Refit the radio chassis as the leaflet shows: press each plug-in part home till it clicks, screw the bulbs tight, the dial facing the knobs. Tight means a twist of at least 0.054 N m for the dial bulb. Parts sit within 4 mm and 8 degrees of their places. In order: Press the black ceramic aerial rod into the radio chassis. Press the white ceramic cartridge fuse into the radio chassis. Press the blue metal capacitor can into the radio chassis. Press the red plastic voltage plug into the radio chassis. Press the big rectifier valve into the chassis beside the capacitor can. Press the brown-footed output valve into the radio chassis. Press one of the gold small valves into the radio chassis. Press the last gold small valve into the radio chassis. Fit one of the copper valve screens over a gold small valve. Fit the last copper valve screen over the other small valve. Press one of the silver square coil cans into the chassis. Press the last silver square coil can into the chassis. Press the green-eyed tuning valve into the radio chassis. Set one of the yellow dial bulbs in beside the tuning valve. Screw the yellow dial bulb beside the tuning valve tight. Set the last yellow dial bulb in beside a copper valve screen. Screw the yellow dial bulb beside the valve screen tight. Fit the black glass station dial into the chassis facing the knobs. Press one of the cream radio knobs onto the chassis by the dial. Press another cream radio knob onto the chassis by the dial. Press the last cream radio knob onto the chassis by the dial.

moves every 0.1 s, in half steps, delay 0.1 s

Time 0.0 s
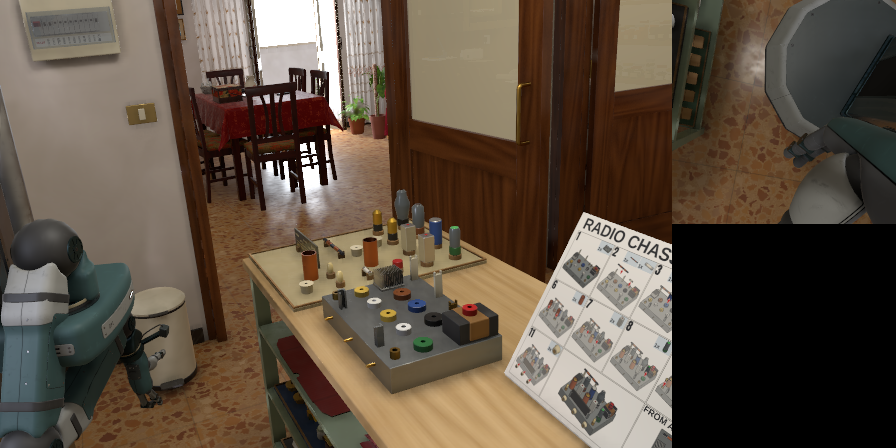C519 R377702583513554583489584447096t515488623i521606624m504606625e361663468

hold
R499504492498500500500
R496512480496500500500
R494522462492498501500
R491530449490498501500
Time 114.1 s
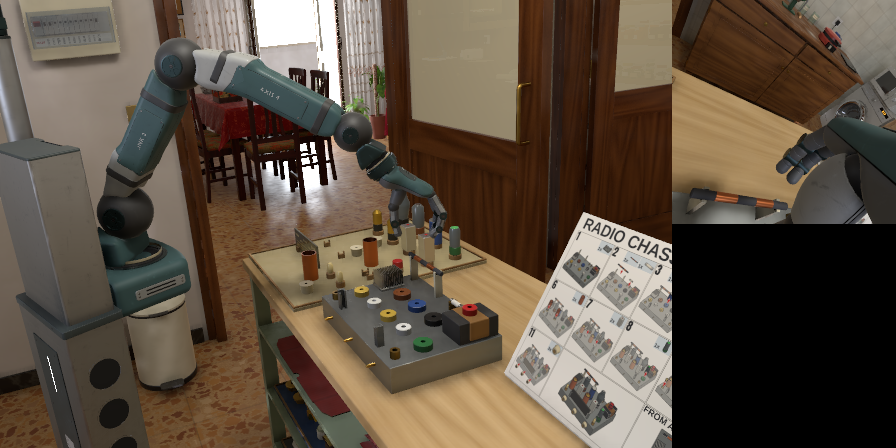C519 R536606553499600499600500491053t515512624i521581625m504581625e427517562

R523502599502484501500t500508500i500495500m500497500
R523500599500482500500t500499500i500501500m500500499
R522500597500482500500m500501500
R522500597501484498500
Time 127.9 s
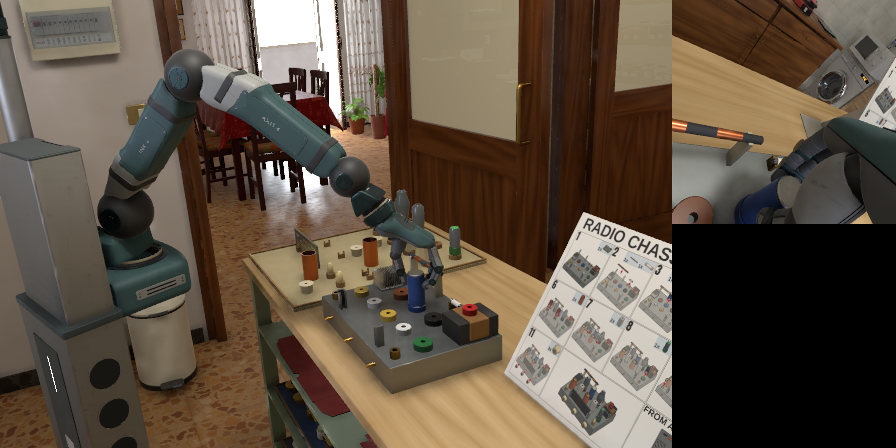C519 R531623526500600501596501471024t515527624i521565625m504567625e432522552

hold
R500498500
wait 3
Rt501515496i500490497m501493497
Rt500504499i500497499m500498499
Rt500499500i500501500m500501500
Rt500497500i500503500m500503500
R497500500t500495500i500505500m500505500
Rt500491500i500510500m500509500
R500500500t500493500i500508500m500507500
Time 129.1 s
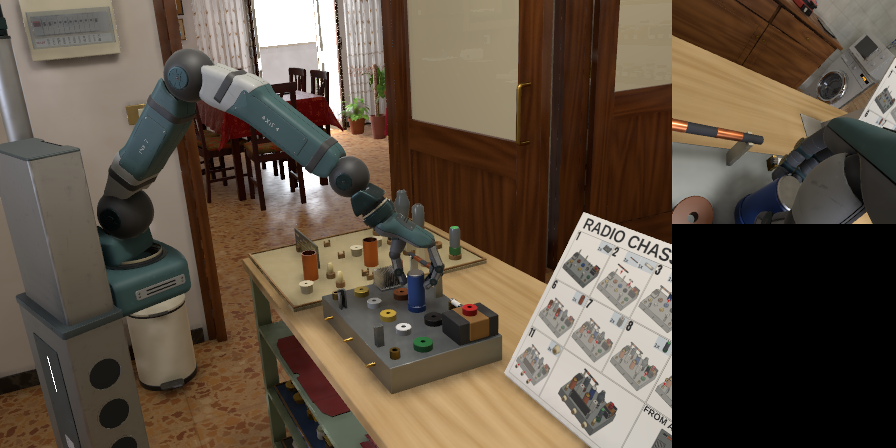C519 R531623526500600501596500471037t515521624i521572625m504573625e432522552

Rt500496500i500504500m500503500
hold
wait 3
R500484500
R500466500
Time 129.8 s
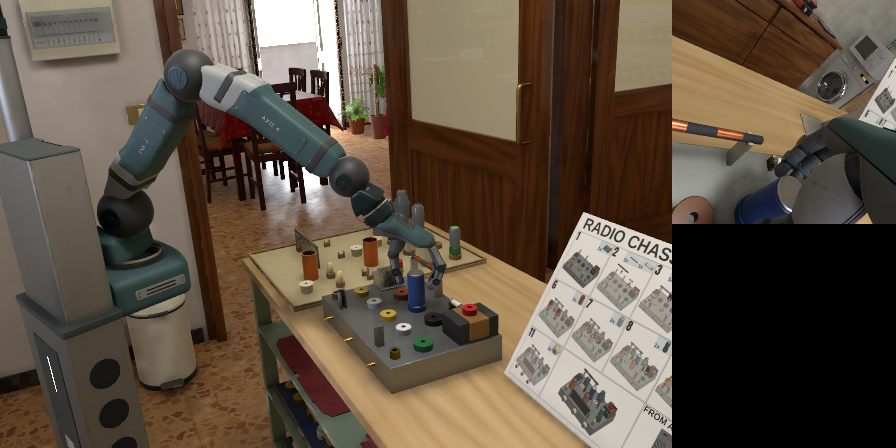C519 R531623526500600501596500471044t515517624i521576625m504576625e431521552

R499448502
R500440507500498500500
R500442534500492500500
R498456565500488500500
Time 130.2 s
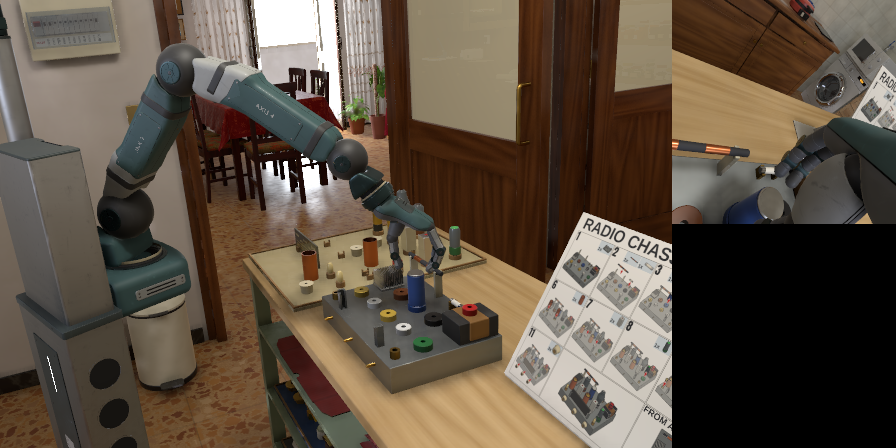C519 R531612528500600500596500472044t515517624i521576625m504576625e426518555

R496478585500484500500
R497494594500482500500
R497500598500482500500
R496500600502482501500
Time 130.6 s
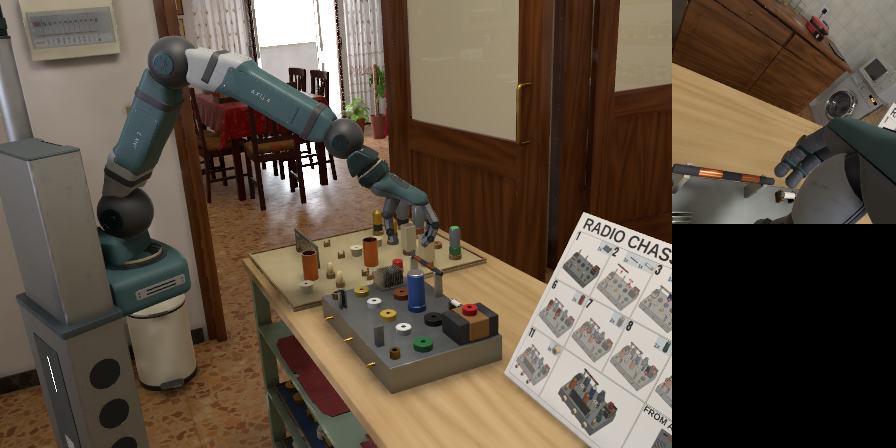C519 R530608546500600500599500484044t515517624i521576625m504576625e423515561

R494500601502482501500
R496500600500482500500
R496500600500480500500
R494498601500480500500
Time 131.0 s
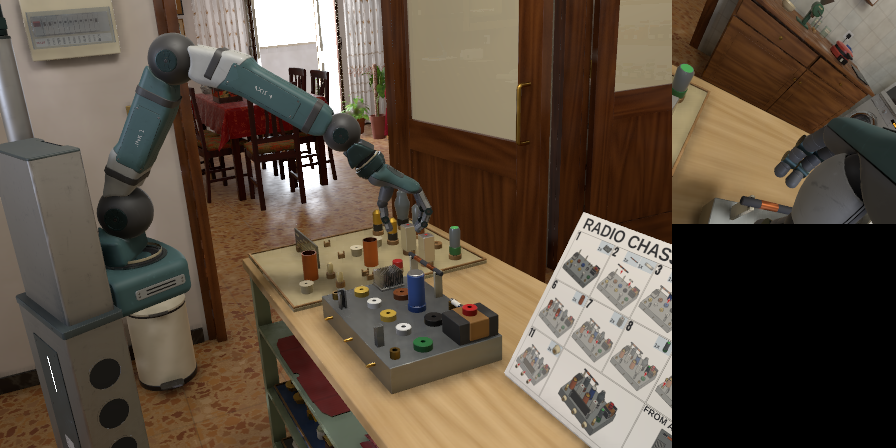C519 R529608566500600500600500498044t515517624i521576625m504576625e422514566

R494500601502482501500
R496506600502482501500
R496522593500484500500
R494542581500486500500
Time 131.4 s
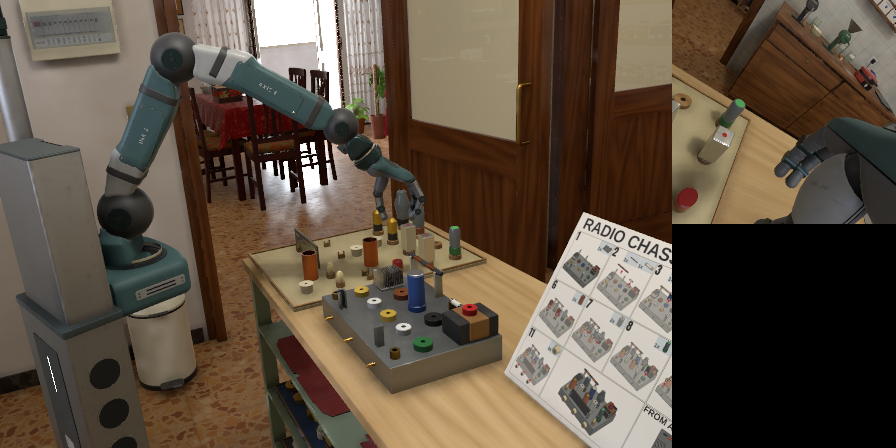C519 R528608587500600500599500512044t515517624i521576625m504576625e423515572

R496566558501490498500
R497584535501494498500
R500582517
R501572506
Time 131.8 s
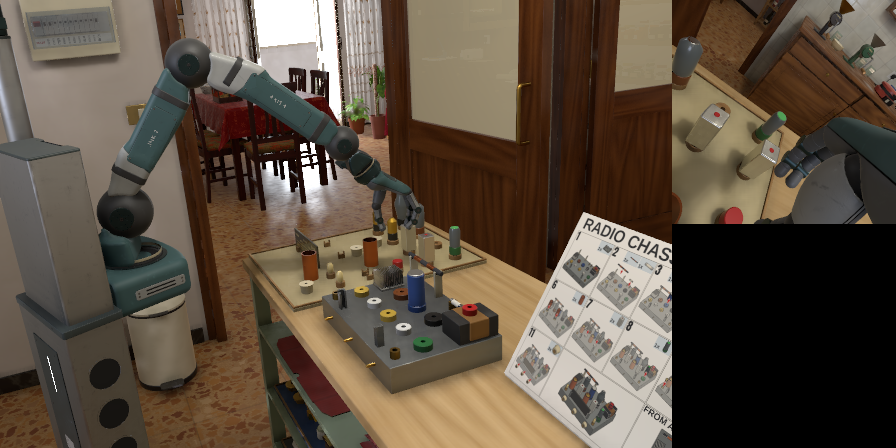C519 R527623597500600500598500518044t515517624i521576625m504576625e430520575

R500554500500500500500
R501534498
R501516498
hold
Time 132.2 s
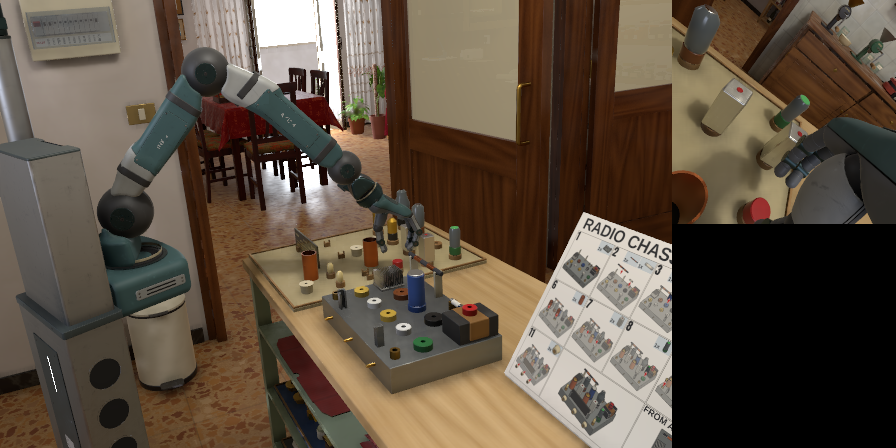C519 R528634597500600500598500518044t515517624i521576625m504576625e435523576

hold
hold
R498508499
R498516496
R498520496
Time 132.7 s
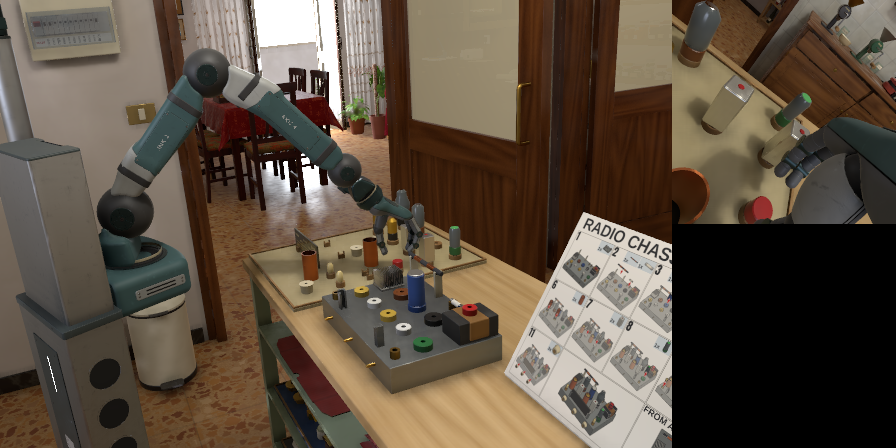C519 R527635597500600500598500518044t515517624i521576625m504576625e436524576

R498520499
R499522502
R499522502
R500520500
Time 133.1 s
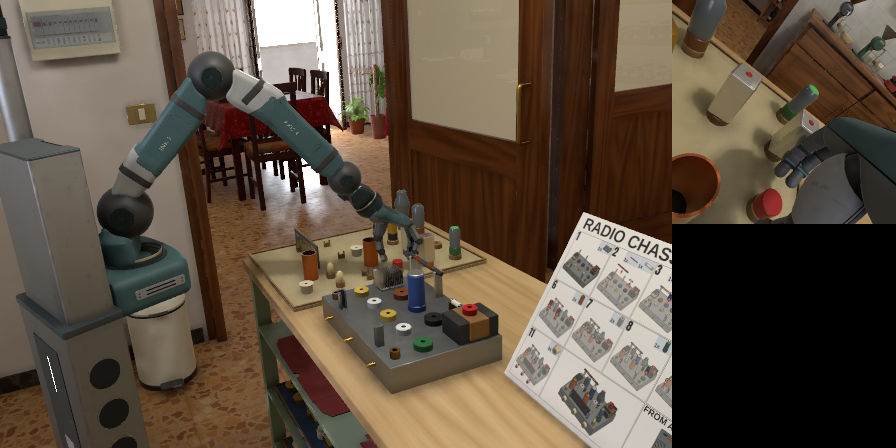C519 R527640597500600500598500518044t515517624i521576625m504576625e438526577

R500518500
R500512500
hold
hold
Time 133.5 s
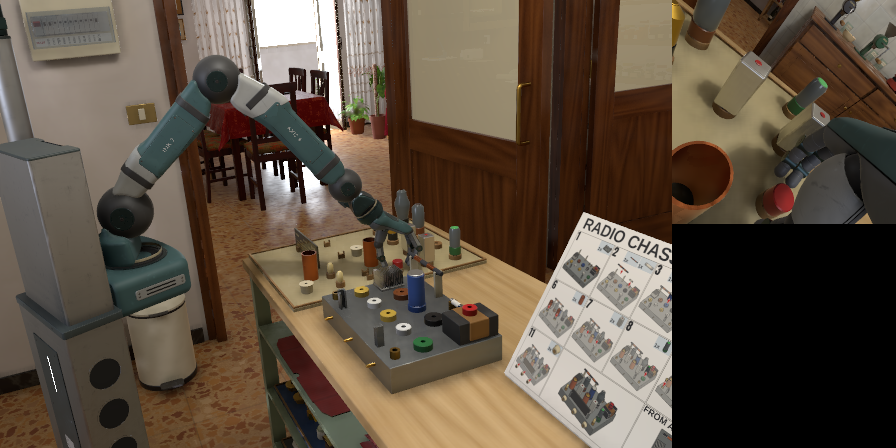C519 R527643597500600500598500518044t515517624i521576625m504576625e439527577

Rt500506500i500495500m501495500
hold
Ri500495500m500495500
Rt500504500i500496500m500495500
Rt500504500i500496500m500495500
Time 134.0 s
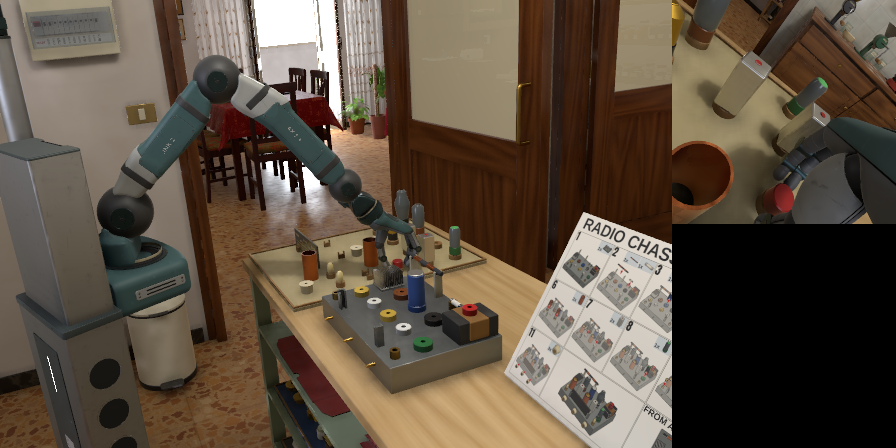C519 R527643597500600500598500518033t515522624i521571625m504571625e439527577

Ri500496500m500495500
Rt500504500i500496500m500495500
Rt500504500i500496500m500495500
Rt500504500i500495500m500495500
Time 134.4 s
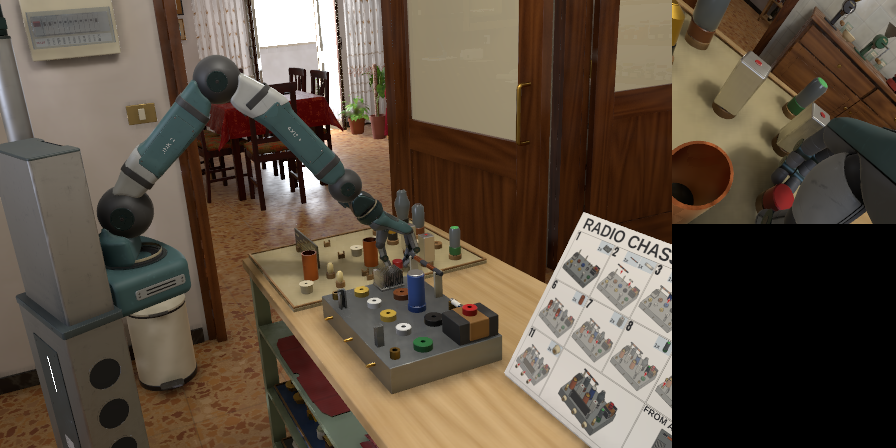C519 R527643597500600500598500518023t515527624i521566625m504564626e439527577

Rt500504500i500495500m500500499
Rt500499500i500495500m500500499
Rt500501500i500499500m500498499
Rt500508498i500496498m500495499
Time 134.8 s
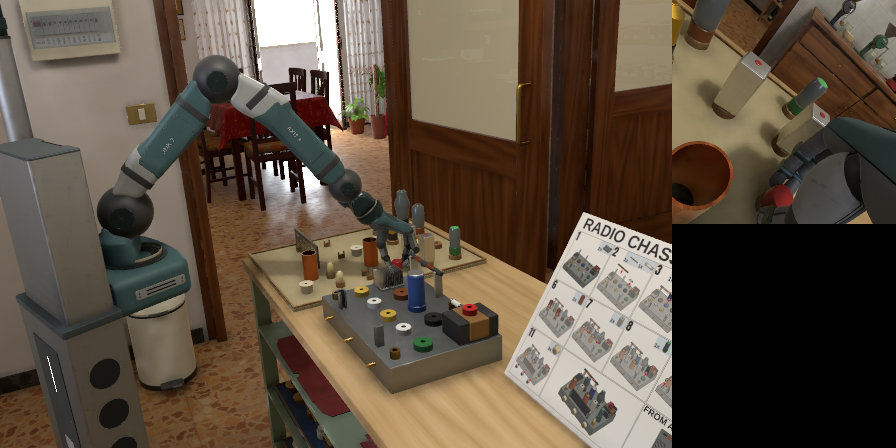C519 R527643597500600500598500518020t515528625i521561626m504564625e439527577

Rt501514496i500493497m500494498
Rt501514496
Rt501514496i499493498m500494498
R498494499
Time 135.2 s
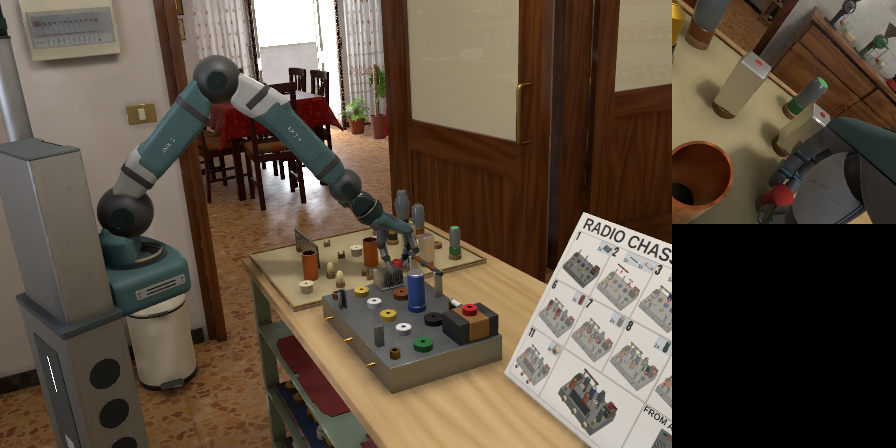C519 R527643597500600500598500518017t515530624i521561625m504563625e439527577

R498486499i499492497
R500482500
R500482500t501514496i500491497
R500482500m501494498
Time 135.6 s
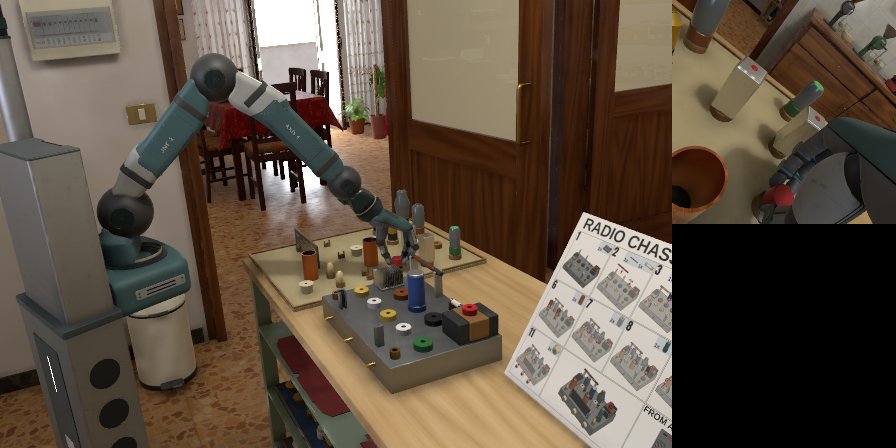C519 R527640597500600500598500518017t515530624i521561625m503563625e437525577

R500484500t501515496
R500490500
Rt501516495i499491497m500493497
hold
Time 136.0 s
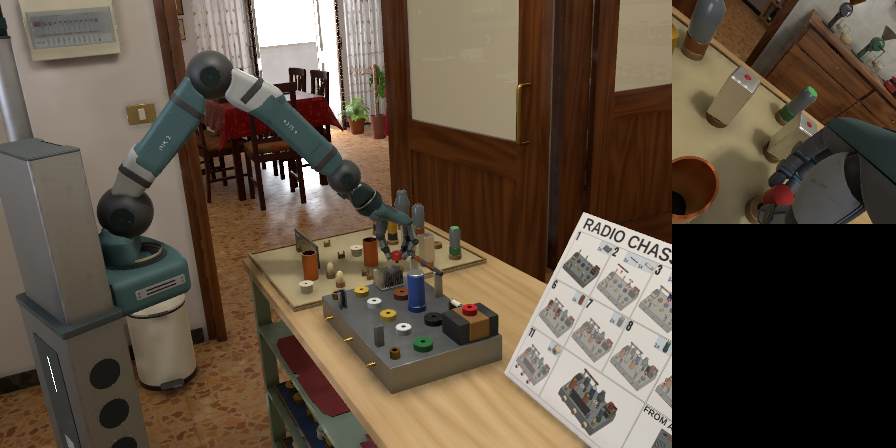C519 R527637597500600500598500518017t515530624i521561625m504563626e436524576

Ri499490497
R500498500t501517495
R500484497
R500468497
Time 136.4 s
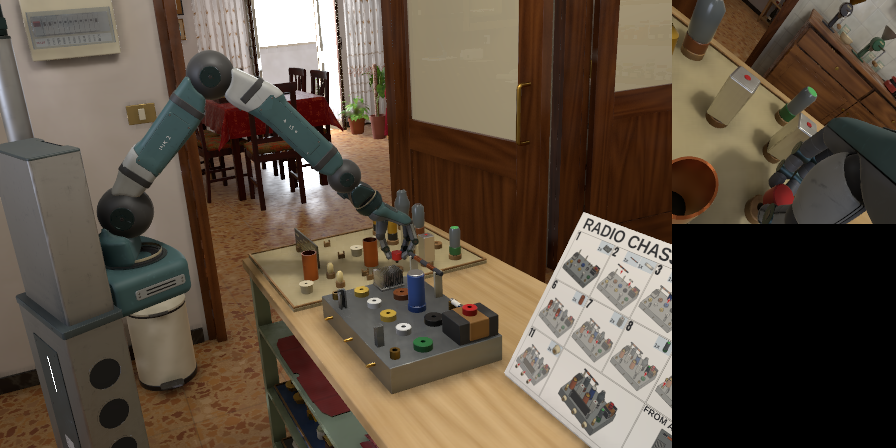C519 R527637597500600500598500518016t515530624i521561625m503563625e436524576

R498448499
R500432500
R502416497502502501500
R504406491502504501500
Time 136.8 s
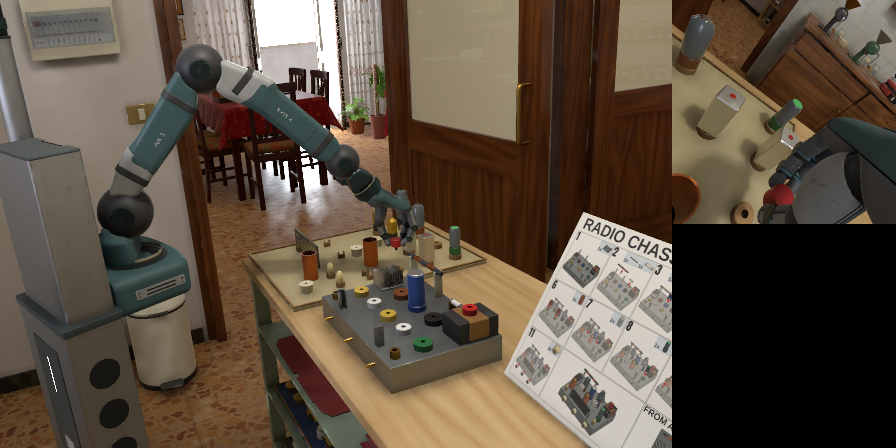C519 R527624597500600500598500518016t515530624i521561625m503563625e429519575

R510414468500506500500
R516432443500510500500
R521460419500516500500
R524484404500518500500
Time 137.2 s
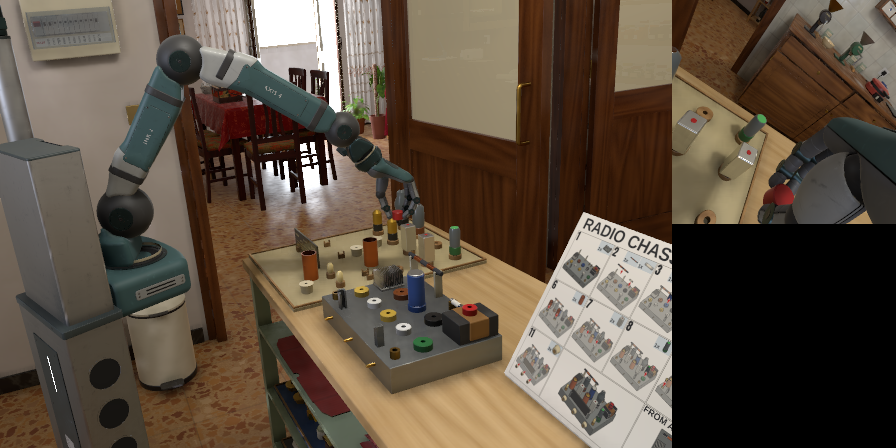C519 R530608588500600500599500512016t515530624i521561625m503563625e423515571

R524498397499520502500
R525502395500520500500
R524500397500518500500
R523498399500518500500
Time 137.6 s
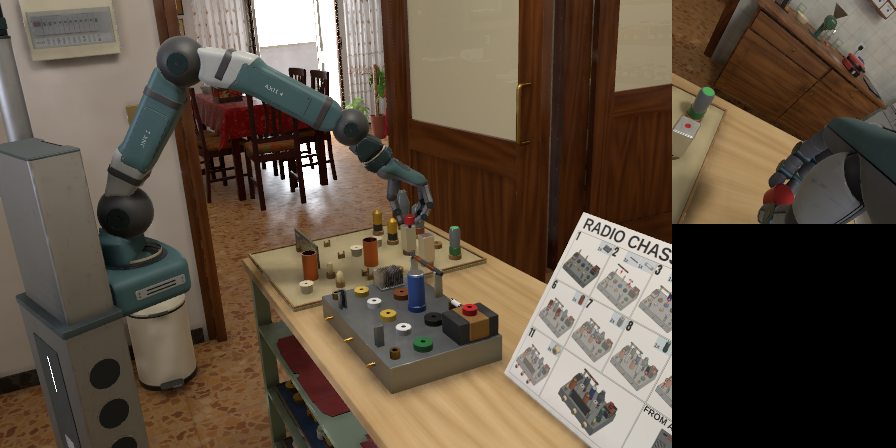C519 R535607567500600501600500497016t515530624i521561625m503563625e427517565

R523500399500518500500
R524500397498518499500
R524500394498516499500
R523498391498516499500
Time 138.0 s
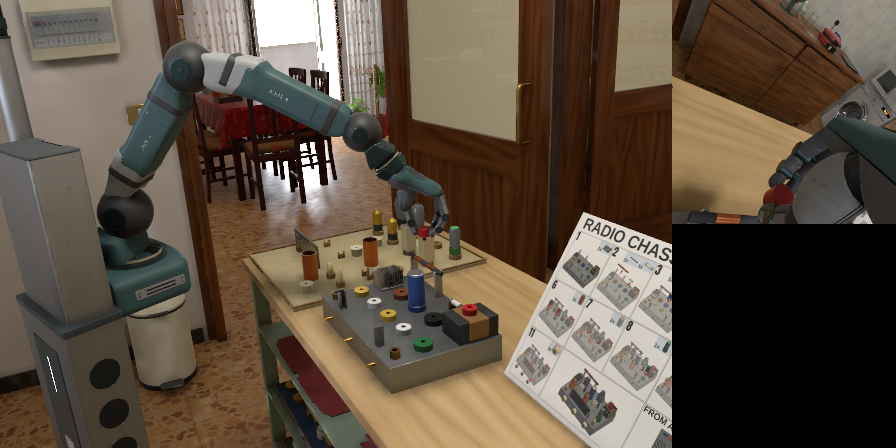C519 R540607546500600501599500484016t515530624i521561625m503563625e431521558

R522498393500516500500
R521500397500516500500
R523498399500516500500
R523498399498514499500
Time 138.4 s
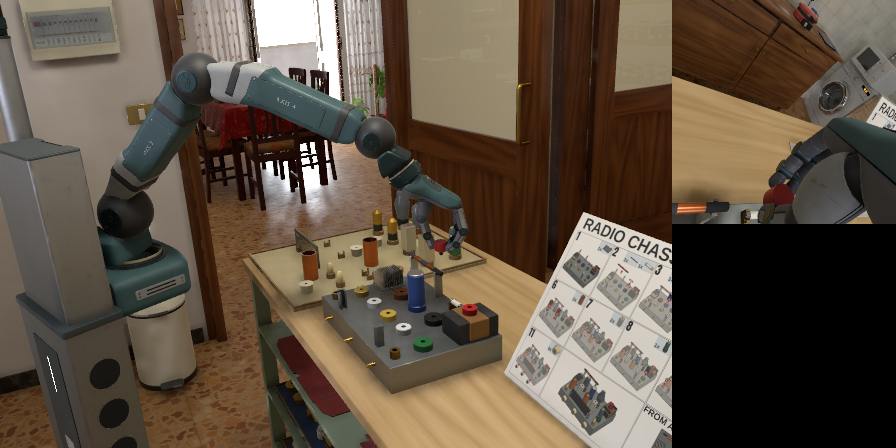C519 R545607524499600501596501472016t515530624i521561625m503563625e437527550

R524502397498514499500
R524508400498514499500
R520526423498510499500
R512544452498506499500
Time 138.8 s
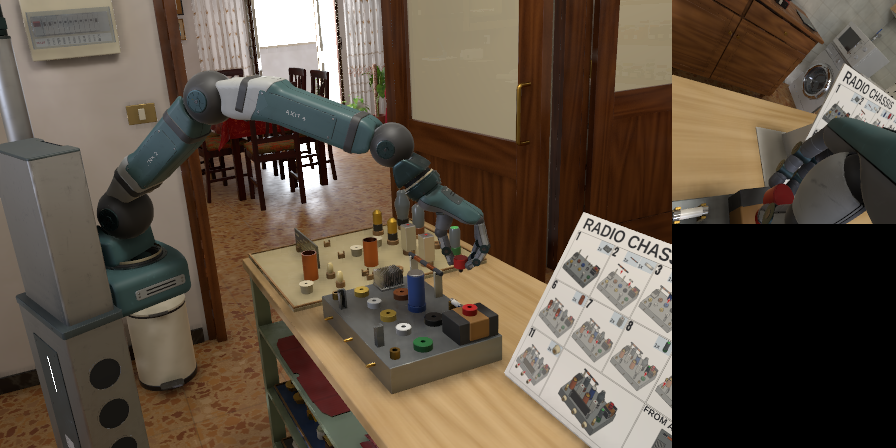C519 R551608503499600501592501462016t515530624i521561625m503563625e444536542

R505546476
R500538493
R498524499
Rt500517494i499489496
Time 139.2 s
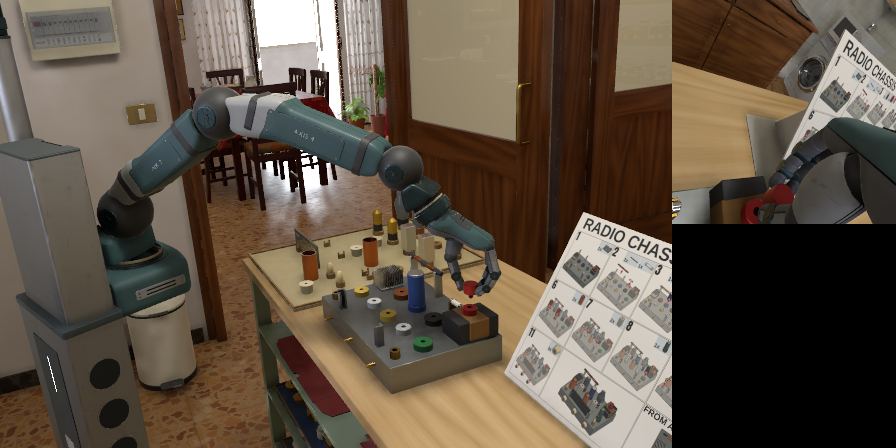C519 R552617498500600500592500460016t515530624i521561625m503563625e446539540

hold
hold
R499500502
R498504503
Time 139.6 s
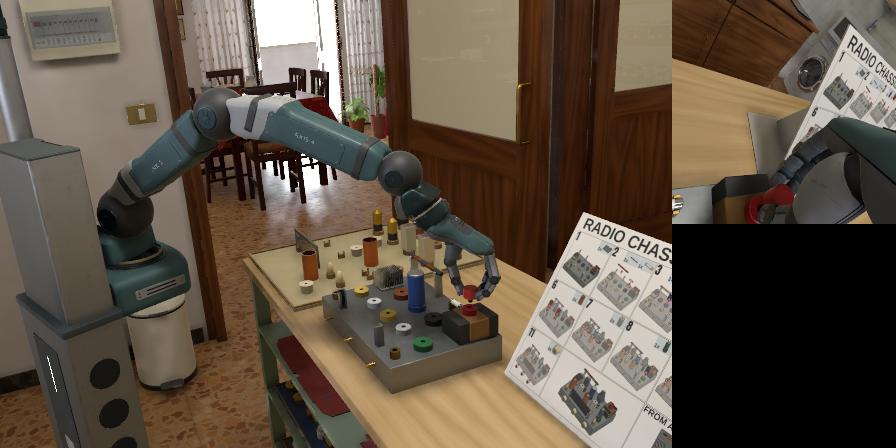C519 R552617498500600500592500460016t515530624i521560625m503563625e446539540

R498506503
R496506502
R496504502
R499504502
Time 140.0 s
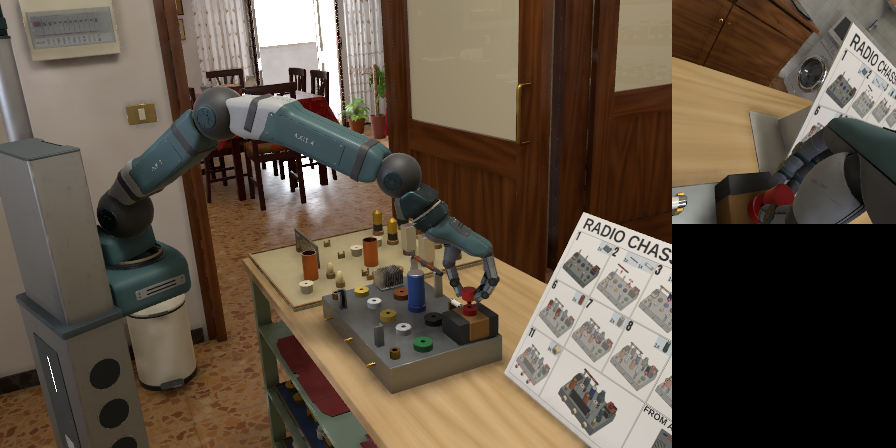C519 R551619499500600500592500461016t515530624i521560625m503563625e446539540

R500504500
R500506500
R500506500
R500506500
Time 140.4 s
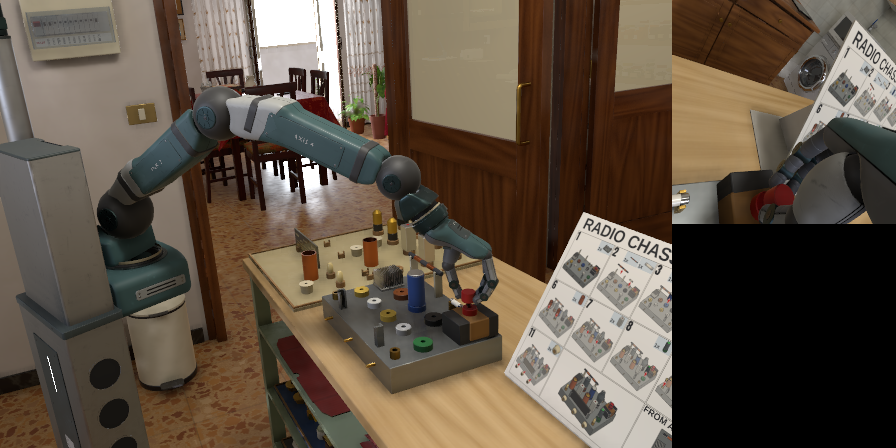C519 R551620499500600500592500461016t515530624i521560625m503563625e446539540

R500504500
R500506500
R500508500
R500500500
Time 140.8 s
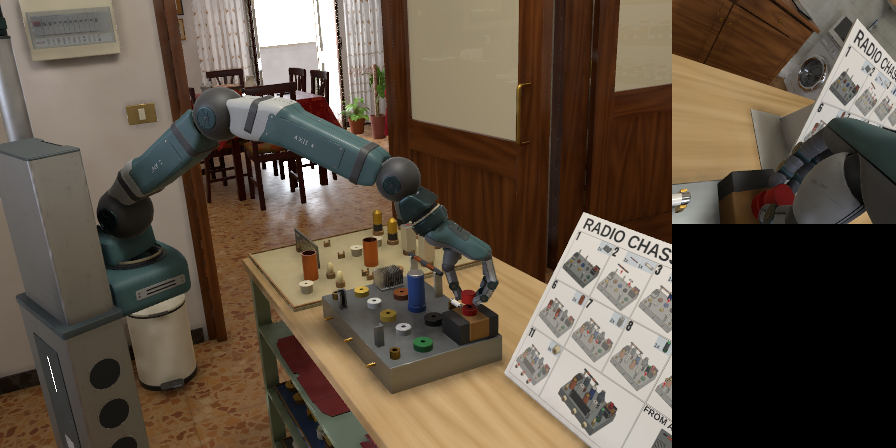C519 R551620499500600500592500461016t515530624i521560625m503562625e446539540

hold
hold
hold
hold
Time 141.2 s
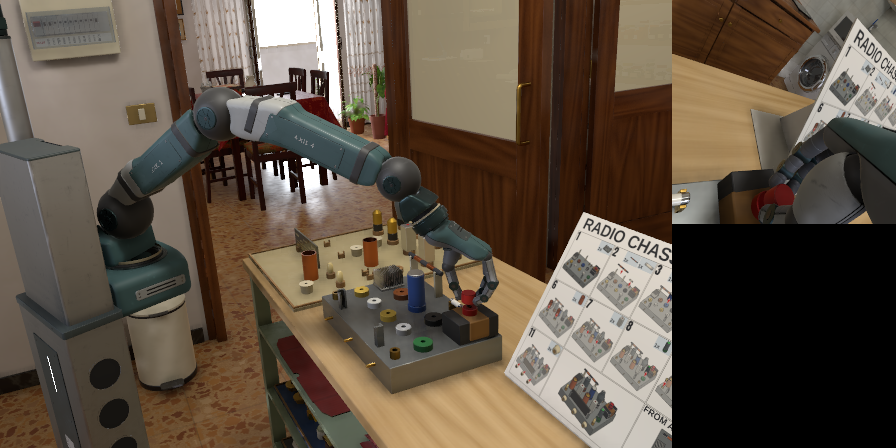C519 R551620499500600500592500461016t515530624i521560625m503563625e446539540

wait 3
R499498502
hold
R500498503
R502500501
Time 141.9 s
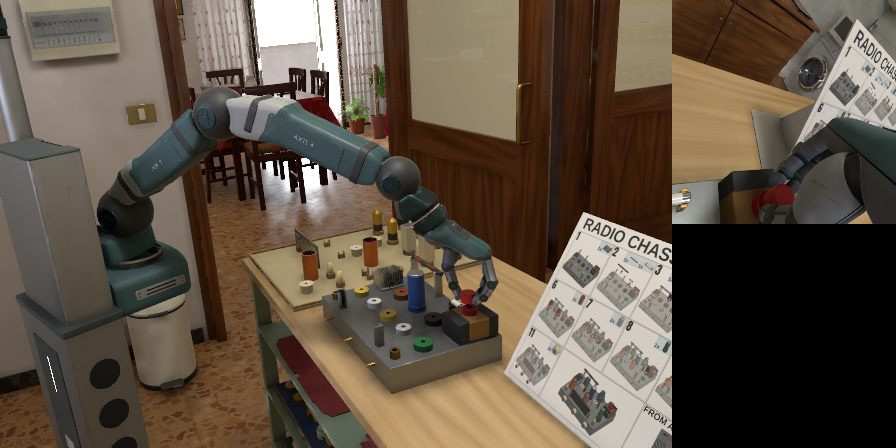C519 R551620499500600500592500461016t515530624i521560625m503563625e446539540

R502502501
R500504500
R499504502
R500506500
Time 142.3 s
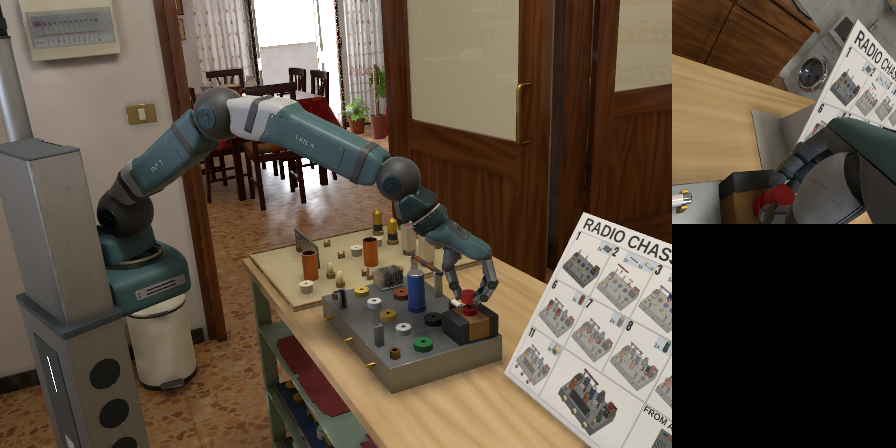C519 R551620499500600500592500461016t515530624i521560625m503563625e446539540

hold
R500508500
hold
R500500500500500500500
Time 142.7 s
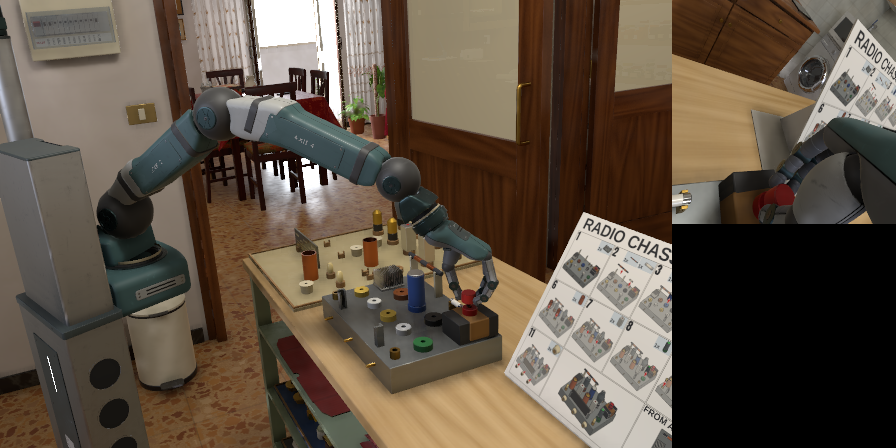C519 R551620499500600500592500461016t515530624i521560625m503563625e446539540

hold
hold
hold
hold
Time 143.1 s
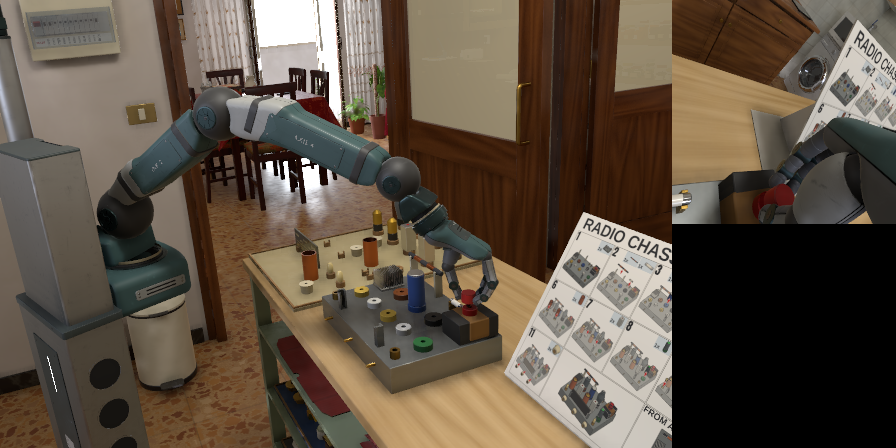C519 R551620499500600500592500461016t515530624i521560625m503563625e446539540

hold
Rt501518495i499488496m501492498
R499504502t502525491i499483494m502490497
R499506502t502526490i499483493m501489496
hold
R500508500i500483493
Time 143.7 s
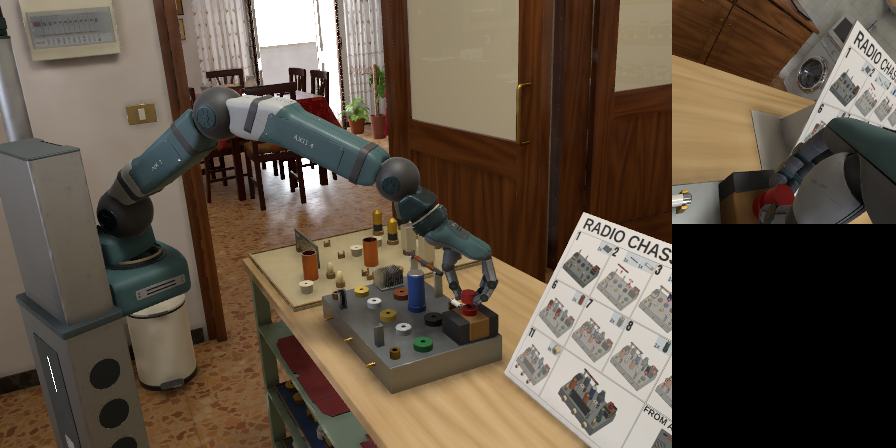C519 R551620499501600500592500461016t514531624i520560625m503563626e446539540

hold
R497506500
R499504502
hold
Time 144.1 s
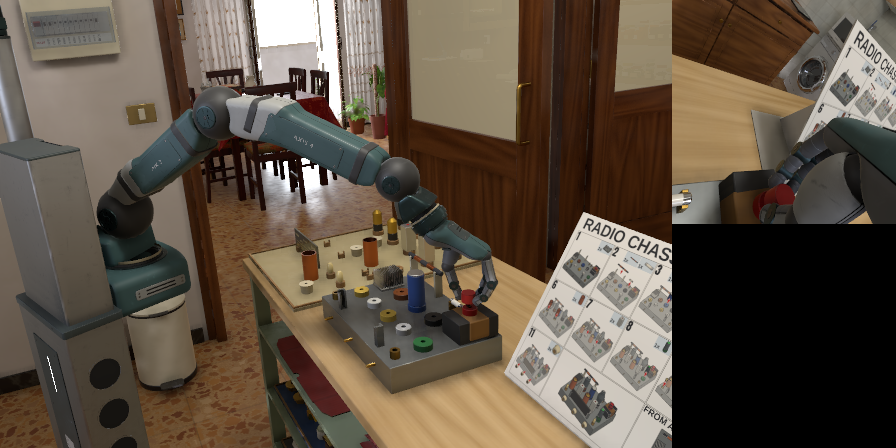C519 R551620499500600500592500461015t514531624i521560625m503563626e446539540

R500502500
R502502501
hold
R502500501
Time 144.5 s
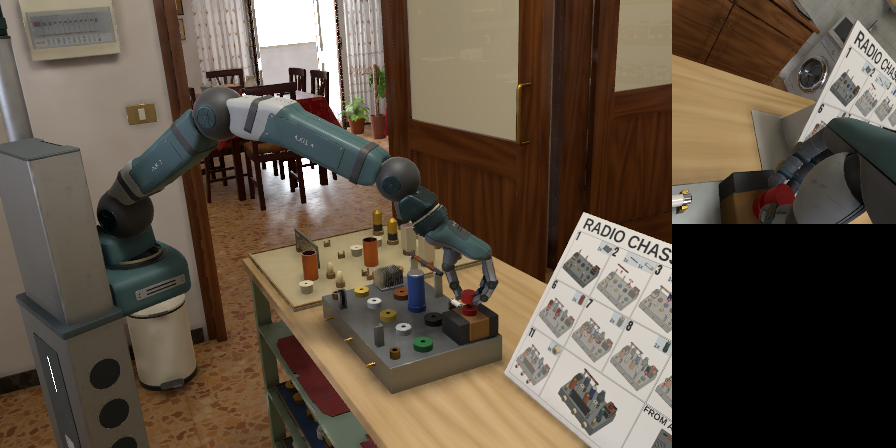C519 R551620499500600500592500461015t514531624i521560625m503563626e446539540

R501500498
R501504498
R501506498
Rt504525491m502488495
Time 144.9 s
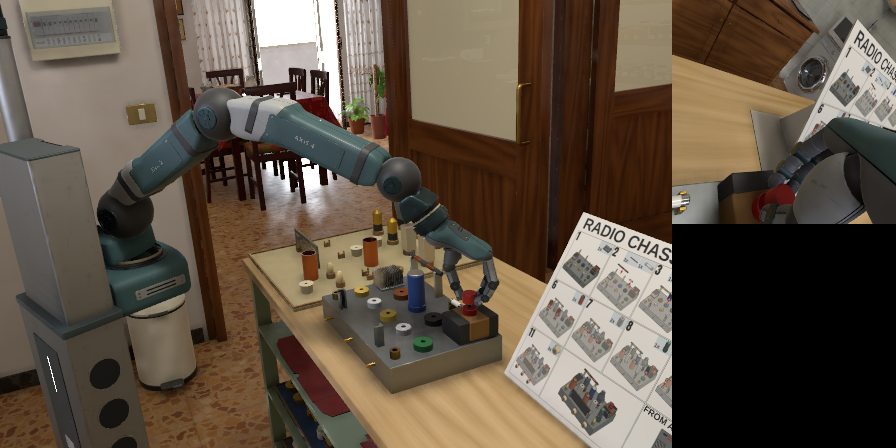C519 R551620499500600500592500461015t514531624i521560625m503563626e446540540

R499504502
R499506502
hold
R502506501
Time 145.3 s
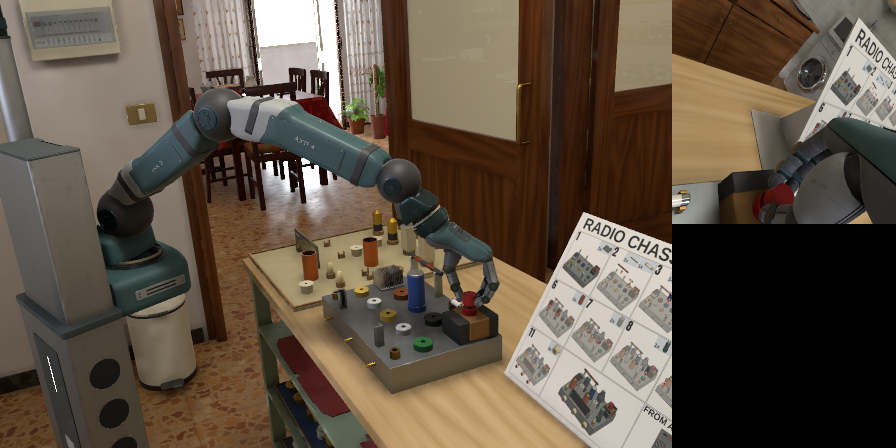C519 R551621499500600500592500461015t514531624i522560625m504563626e446540540

R502508501
R499510502500500500500
R499512502
Rt504526490
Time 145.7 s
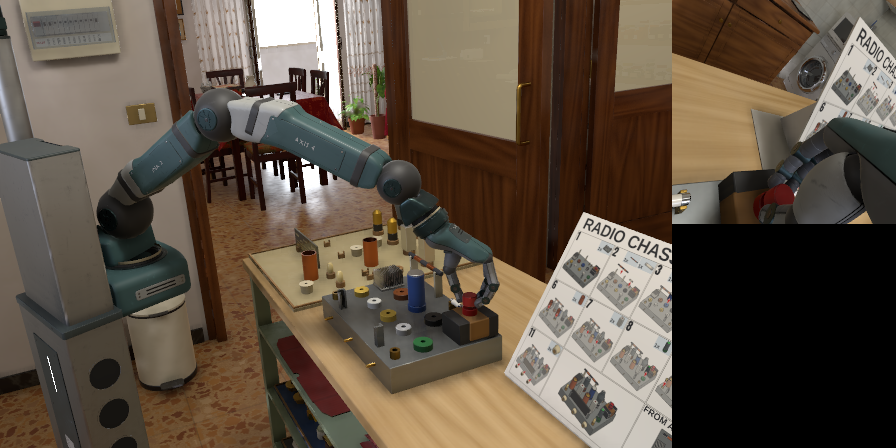C519 R551621499501600500592499461015t514531624i522559625m505563626e446540540

R500512500
R500514500
R499514502500498500500
R499514502
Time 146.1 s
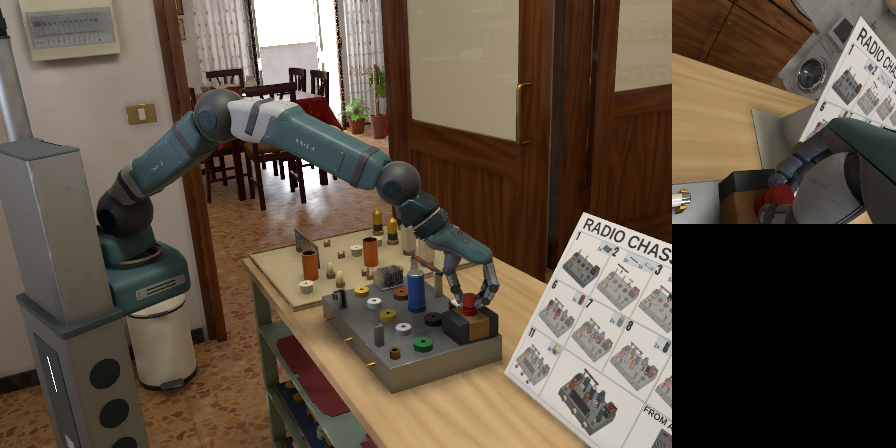C519 R551622499501600499592499461015t515531624i522559625m505563626e446540540

R500516500t504526490
hold
hold
hold
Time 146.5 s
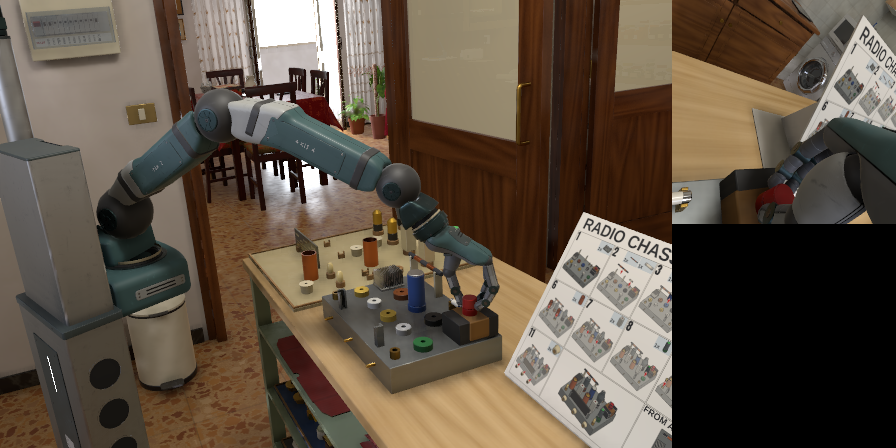C519 R551622499501600499592499461015t516530624i522559625m505562625e447540539

hold
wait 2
R500500500500500500500
hold
hold
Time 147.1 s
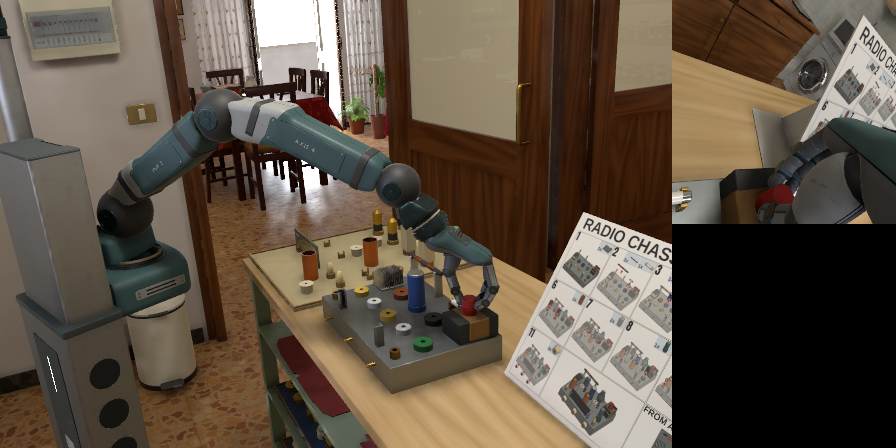C519 R551622499501600499592499461015t516530624i522559625m505562626e446540540

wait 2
Rt502518494i499489496m500493497
Rt500504499i500497499m500498499
Rt500498500i500502500m500501500
Rt500497500i500504500m500504500
R500502500t500494500i500507500m500507500
Rt500489500i499514500m500512499
Rt500492500i499511500m500508499
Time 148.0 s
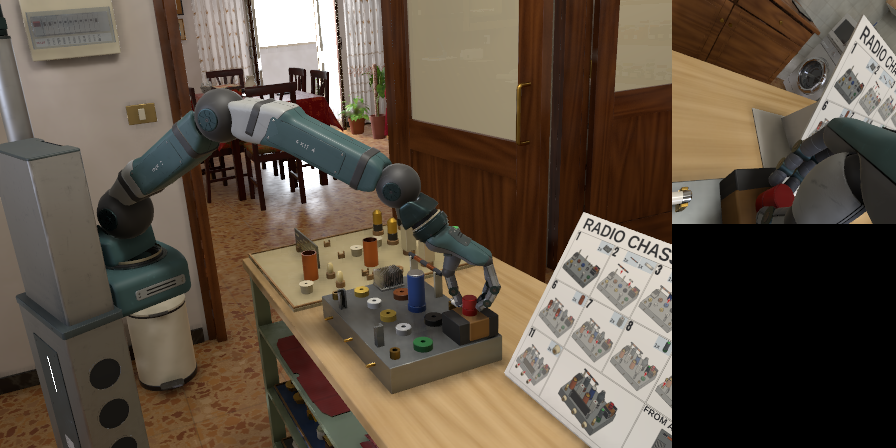C519 R551623499501600499592499461027t516525624i522566625m504568626e446540539

Ri499506500m500504500
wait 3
Rt500501500
hold
hold
R500486500t500491501i500509501m500509500
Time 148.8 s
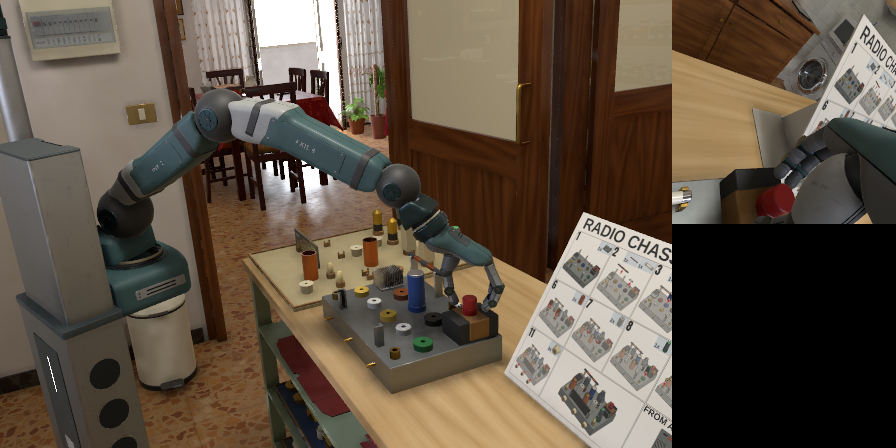C519 R551622499501600499592499461040t516519624i521574625m504575625e446540539

R500470500t500487501i500513501m500513500
R499450502502500501500i500511500
R500440507
R498438530502496501500
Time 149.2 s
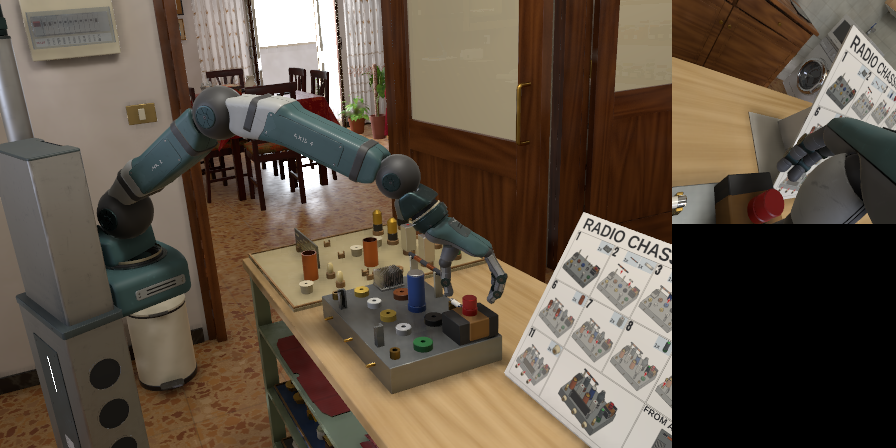C519 R551615499501600499592499461064t515508625i521586626m504587625e445537540

R494448560502492501500
R494468581502488501500
R495488594502486501500t500500499
R496498603502484501500
